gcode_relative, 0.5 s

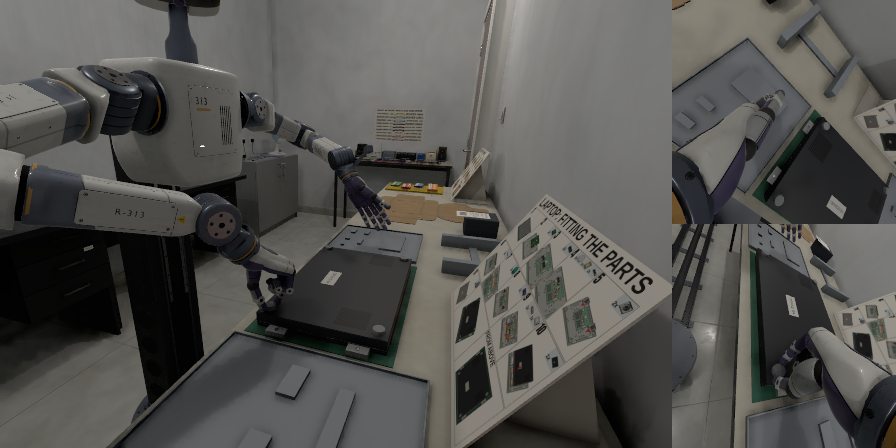R 383 -191 36, -1 1 -100, 49 87 0, 8, tips 13 30 124, 16 63 126, 6 44 70, -10 41 63, -21 40 57. L 465 256 110, 30 -81 -50, -54 -58 61, 30, tips 56 -104 74, 27 -143 97, 4 -154 102, -18 -145 97, -40 -123 85. Base. Camera 688 -690 380, -31 90 -30, 94 33 3

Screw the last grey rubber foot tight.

T1 G91 G1 X0.0 Y0.0 Z0.0 A0.0 B0.0 C0.0 S12.8
T1 M100 (thumb) -13.7 -12.8 2.9
T1 M100 (index) 8.6 12.9 2.9
